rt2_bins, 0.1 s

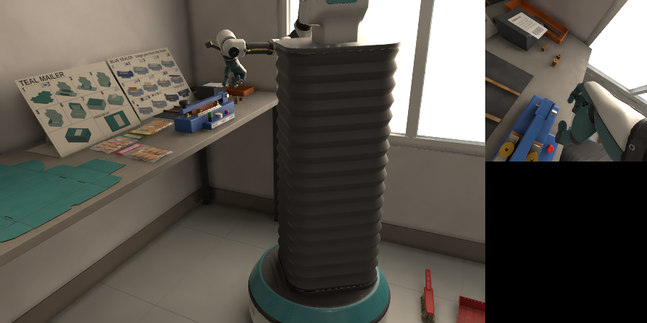R 277 -457 901, 22 9 -97, -61 -77 -21, 26, tips 16 19 109, 16 76 111, 6 43 74, -10 40 66, -22 39 59. Base. Camera 406 1292 1277, -9 -92 -38, -99 11 -5

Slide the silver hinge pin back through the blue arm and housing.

0 124 130 140 128 128 128 98 129 120 130 128 133 129 128 128 128 128 128 128 128 128 128 128 128 128
